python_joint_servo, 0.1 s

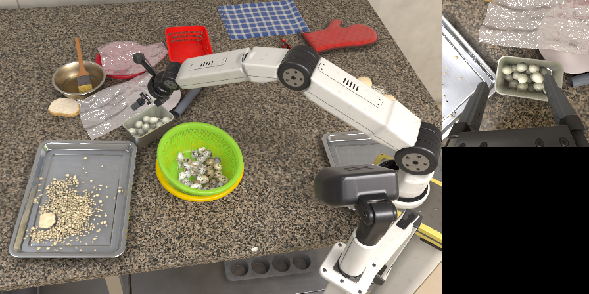R joints -10 65 56 -16 23 -157, 825 110 172, 61 0 -79, 0 -100 0, 68. Camera 105 828 1134, 35 -55 -76, -82 -57 5
arm.servo_j([-0.181, 1.127, 0.975, -0.275, 0.400, -2.744])
arm.gripper.move(0.068)

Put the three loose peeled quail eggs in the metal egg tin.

arm.servo_j([-0.181, 1.052, 1.081, -0.296, 0.374, -2.721])
